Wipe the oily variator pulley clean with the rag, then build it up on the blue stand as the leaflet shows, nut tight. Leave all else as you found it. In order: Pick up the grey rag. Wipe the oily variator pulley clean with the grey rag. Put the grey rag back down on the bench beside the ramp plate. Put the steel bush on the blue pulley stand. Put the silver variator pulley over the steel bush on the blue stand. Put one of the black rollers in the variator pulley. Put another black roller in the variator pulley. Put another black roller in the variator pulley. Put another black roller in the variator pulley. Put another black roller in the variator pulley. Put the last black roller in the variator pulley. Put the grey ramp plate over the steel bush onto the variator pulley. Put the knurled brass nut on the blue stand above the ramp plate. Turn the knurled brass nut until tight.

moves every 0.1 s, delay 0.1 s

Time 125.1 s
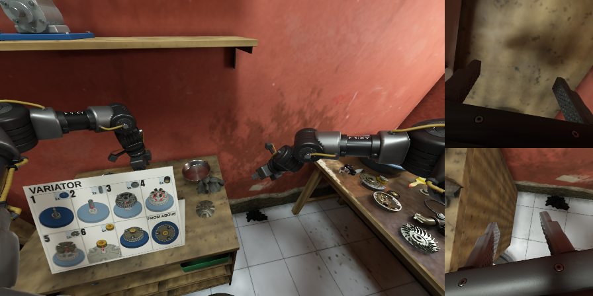C539 R539633366474587543586500552055e607548309 L416632368498600504467495594098e384541323

L568487502501497499500
L567482501501497499500e547484519
L565478499e549477515
L564479493500497499500e547480512
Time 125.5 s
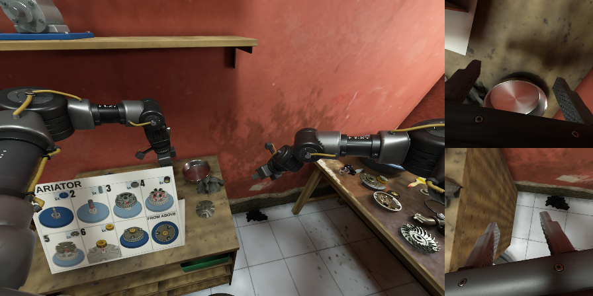C539 R539633366474587543586500552055e607548309 L446625369498600506463494593098e402535330

L563488483499496499500e545490511
L556503470499496499500e539493508
L545518459498496499500e530502507
L533529451497495499500e520514507
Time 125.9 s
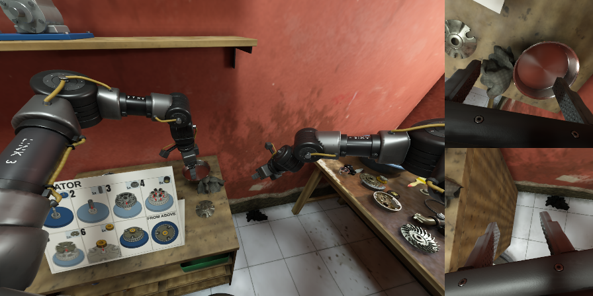C539 R539633366474587543586500552055e607548309 L468625358498600504458495591098e417532334

L526536448497495499500e515524508
L520537452497496499500e514528508
L515533460498497499500e514525506
L510527473499498499500e510524504
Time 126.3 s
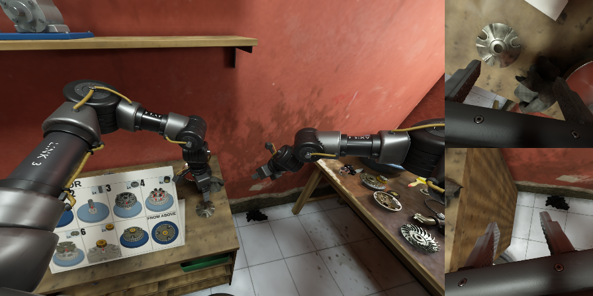C539 R539633366474587543586500552055e607548309 L477638341499600501453499588098e424542337

L505521485499499499500e503523503
L502513495
L500507500
L499503500500500500500
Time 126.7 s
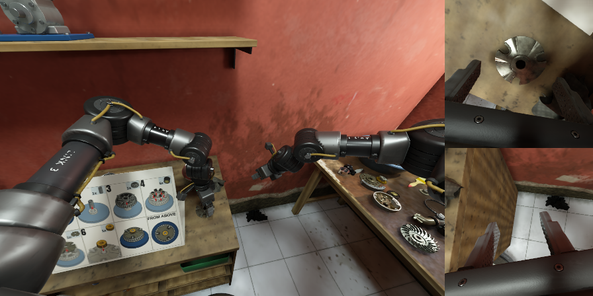C539 R539634366474587543586500552055e607548309 L479646336500600500451500587098e425549338

L500500500
hold
L500500500500500500503
L499507501
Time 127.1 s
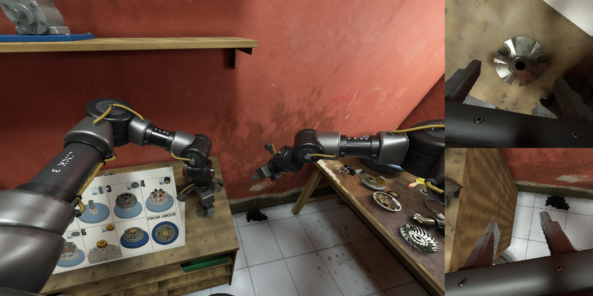C539 R539634366474587543586500552055e607548309 L479646336500600500451500587098e425549338

L499515502
L500519501500500500495
L500517501
L500515500
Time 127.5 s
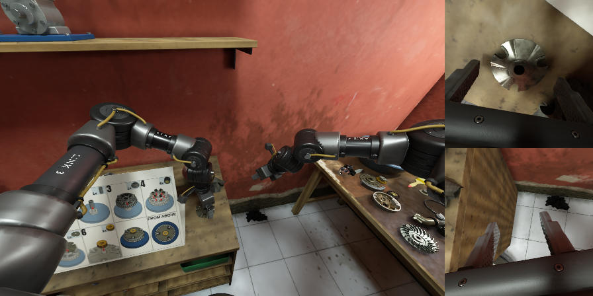C539 R539634366474587543586500552055e607548309 L479652336500600500451500587101e426554338

L499513500500500500505
L500509500
L500505500500500500460
L501501500500500500460
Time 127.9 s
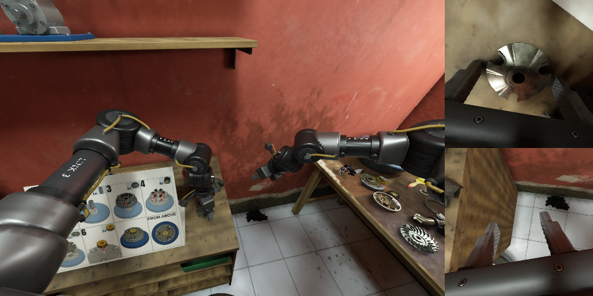C539 R539634366474587543586500552055e607548309 L478657337500600500451500587096e426557338

L500500500500500500460
L500500500500500500460
L500500500500500500490
L500500500500500500490
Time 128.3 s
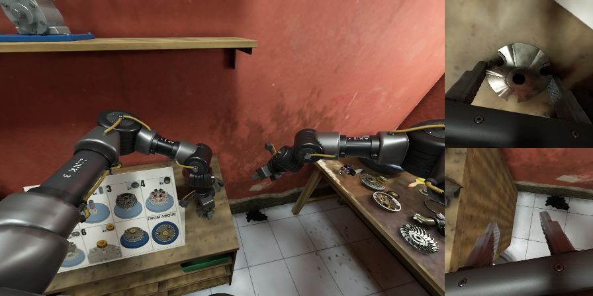C539 R539634366474587543586500552055e607548309 L479657337500600500451500587083e426557338

L500498500500500500490
L500491500
L500480500
L498467501500499500500
L494459504499495501500
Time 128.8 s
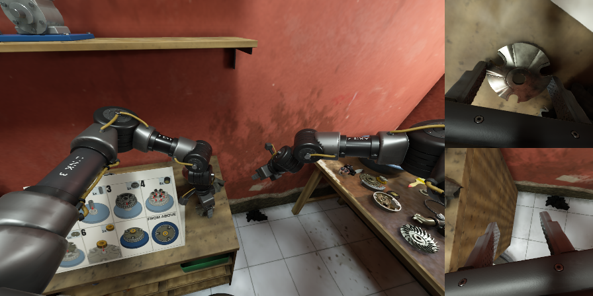C539 R539634366474587543586500552055e607548309 L478650337500600500451500587083e425552338

L482462514496486503500
L468473524494476506500e482477495
L454485531493469506500e478479493
L446493532494467506500e474487493
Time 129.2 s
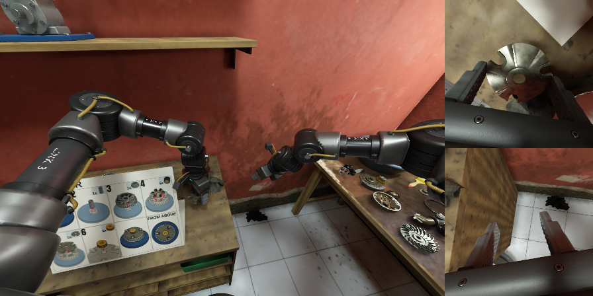C539 R539633366474587543586500552055e607548309 L467637345495600492428502570083e417541336

L441494527497471503500e462493490
L437492521500476501500e452495486
L436490514503481499500
L436488511504484499500
